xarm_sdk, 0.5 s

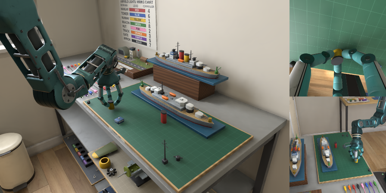R 391 252 45, 0 0 -100, -30 -96 0, 21, tips 0 -18 153, 17 10 153, -16 10 153. Base. Camera 57 -527 491, 49 74 -46, 82 -57 -5
arm.set_servo_cartesian([391.4, 252.3, 45.4, 179.9, -0.2, -17.2])
arm.set_gripper_position(120)
arm.move_thumb(0.0, -18.0, 152.8)
arm.move_index(16.7, 9.6, 152.6)
arm.move_middle(-16.5, 9.5, 152.8)
base.move(0.0, 0.0, 0.0)

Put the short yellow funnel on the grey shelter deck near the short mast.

arm.set_servo_cartesian([393.9, 250.7, 59.2, 180.2, 0.1, -17.9])
arm.set_gripper_position(27)
arm.move_thumb(0.0, -13.0, 150.8)
arm.move_index(12.3, 7.2, 150.5)
arm.move_middle(-10.1, 6.1, 150.0)
